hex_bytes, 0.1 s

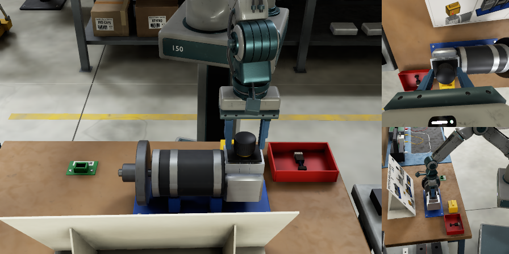R 112 570 718, 0 100 0, -100 0 -1, 56. Camera 741, 0 60 80, 100 0 0

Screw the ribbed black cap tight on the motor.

8057F18027FF80152B7DB
